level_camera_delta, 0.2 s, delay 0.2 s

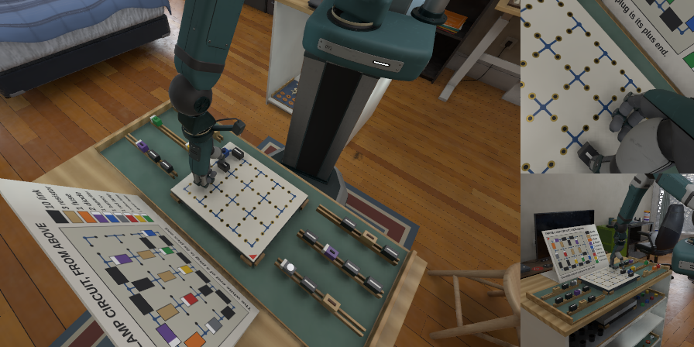R -77 529 387, 35 80 49, -47 60 -65, 22, tips 15 38 124, 23 74 99, 5 76 104. Base. Camera 599, 4 83 56, 100 -5 0

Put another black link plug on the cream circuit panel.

R485477502500500500499t501501499i500501500m500500500 B500500500
